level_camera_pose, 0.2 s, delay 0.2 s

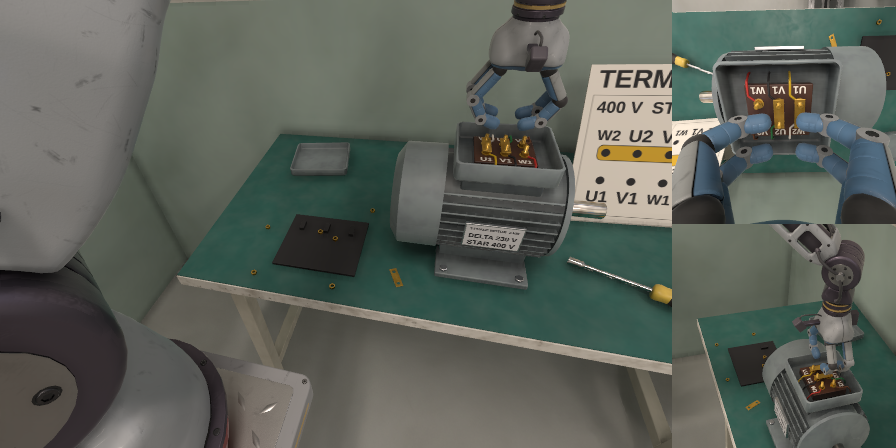R 244 278 507, 0 100 0, -97 0 25, 24, tips 18 -20 130, 18 20 130, -18 20 130, -18 -20 130. Base. Camera 535, -5 68 73, 100 7 0
R561569377500600500403500525024t500500500i500500500m500500500r500500500 B500500500

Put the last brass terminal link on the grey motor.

R552568368499600500402499520024
